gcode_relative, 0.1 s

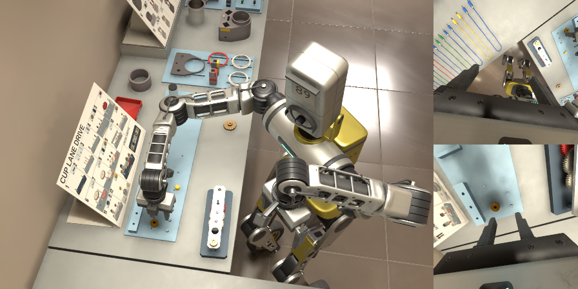R 507 -130 109, 0 1 -100, -71 71 1, 41. L 331 231 474, 0 0 -100, 0 -100 0, 110. Base. Camera 714 584 1482, -30 -50 -81, -85 52 -1

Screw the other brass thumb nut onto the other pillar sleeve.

T1 G91 G1 X3.6 Y-6.4 Z-13.8 A-0.3 B-0.3 C1.0 S40.7
